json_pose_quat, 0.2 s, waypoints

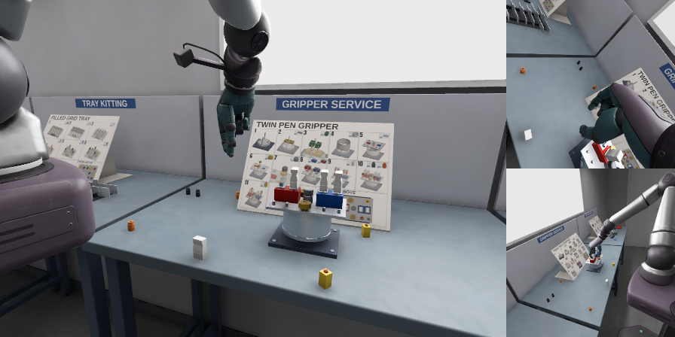R 443 -23 221, 1 0 -100, 61 79 0, 20, tips 15 22 125, 15 71 126, 7 43 74, -10 41 66, -21 39 59. Base. Camera 17 -413 311, 78 59 -23, 60 -80 1
{"arm": {"position": [0.443, -0.023, 0.221], "rotation": [0.003, 0.322, 0.947, 0.001], "gripper": 0.020, "thumb": [0.015, 0.022, 0.125], "index": [0.015, 0.071, 0.126], "middle": [0.007, 0.043, 0.074], "ring": [-0.010, 0.041, 0.066], "little": [-0.021, 0.039, 0.059]}, "base": [0.000, 0.000, 0.000]}

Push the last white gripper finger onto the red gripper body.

{"arm": {"position": [0.442, -0.023, 0.221], "index": [0.015, 0.072, 0.126], "ring": [-0.010, 0.041, 0.065]}, "base": [-0.017, 0.024, 0.000]}
